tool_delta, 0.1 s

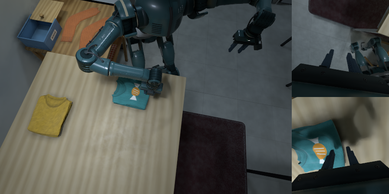R 51 829 320, -7 100 2, 98 7 -20, 37. L 522 692 528, 0 100 0, -99 0 12, 42. Base. Camera 884, 4 94 33, 100 -4 0

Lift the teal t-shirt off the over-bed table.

R500500503 L500500500 B500500500
